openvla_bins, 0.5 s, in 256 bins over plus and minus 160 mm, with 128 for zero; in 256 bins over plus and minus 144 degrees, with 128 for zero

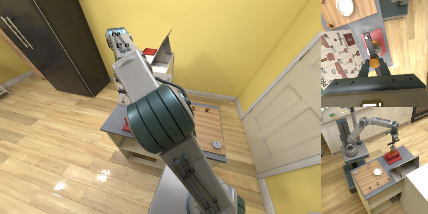R -150 -88 546, -1 67 74, -45 66 -60, 29. Camera 1464, 0 -67 -74

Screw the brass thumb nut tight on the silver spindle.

129 128 128 128 122 122 95
